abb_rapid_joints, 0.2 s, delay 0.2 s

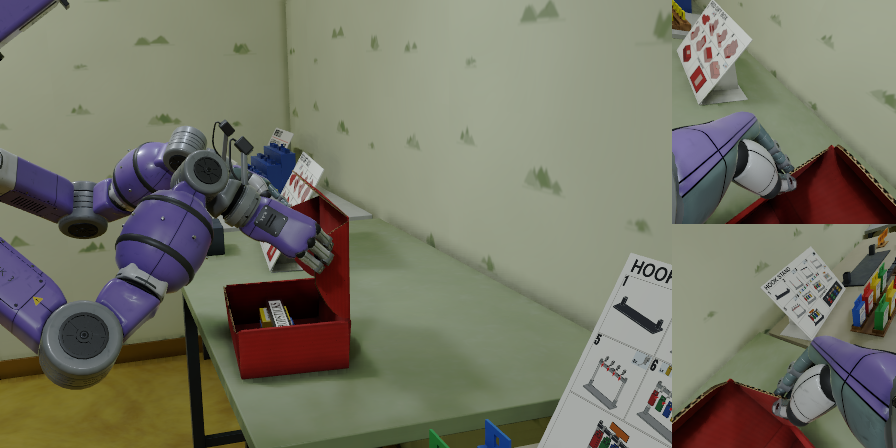R joints 67 23 -27 111 8 -91 113, 637 -139 1008, 63 51 -59, 49 -85 -21, 0, tips 15 38 124, 21 51 124, 4 53 125, -12 53 121. L joints 78 34 -41 106 21 -83 123, 654 142 1010, 59 -55 -59, -53 -82 23, 1, tips 16 -38 125, 20 -54 127, 5 -54 125, -13 -49 122. Torso joints 408. Base. Camera 301 -1289 1305, 29 93 -21, 95 -30 -3
T_ROB_R: MoveAbsJ [67.2,22.7,-27.4,111.0,7.7,-90.7,113.1], vmax, fine, tool0;
T_ROB_R: g_MoveTo 0.0;
T_ROB_R: Set_thumb [15.1,38.0,124.0];
T_ROB_R: Set_index [21.0,50.8,124.4];
T_ROB_R: Set_middle [4.1,52.8,124.5];
T_ROB_R: Set_ring [-12.3,53.1,121.0];
T_ROB_L: MoveAbsJ [77.5,33.7,-40.5,106.1,21.1,-83.3,123.1], vmax, fine, tool0;
T_ROB_L: g_MoveTo 0.7;
T_ROB_L: Set_thumb [15.8,-38.3,125.0];
T_ROB_L: Set_index [20.5,-54.1,126.7];
T_ROB_L: Set_middle [4.5,-53.9,124.6];
T_ROB_L: Set_ring [-13.3,-49.3,122.1];
Set_torso [407.9];
Set_base [0.0,0.0,0.0];

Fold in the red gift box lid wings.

T_ROB_R: MoveAbsJ [61.8,16.5,-28.5,114.8,-3.6,-93.2,126.1], vmax, fine, tool0;
T_ROB_R: Set_thumb [17.2,53.2,118.6];
T_ROB_R: Set_index [20.0,44.1,121.7];
T_ROB_R: Set_middle [4.4,48.6,122.7];
T_ROB_R: Set_ring [-12.3,50.9,120.2];
T_ROB_L: MoveAbsJ [70.7,31.2,-39.1,111.9,13.0,-84.4,135.2], vmax, fine, tool0;
T_ROB_L: g_MoveTo 0.0;
T_ROB_L: Set_thumb [14.8,-58.3,118.0];
T_ROB_L: Set_index [20.1,-39.7,120.6];
T_ROB_L: Set_middle [4.6,-52.4,124.1];
T_ROB_L: Set_ring [-12.1,-44.2,119.7];
Set_base [0.0,0.1,0.0];
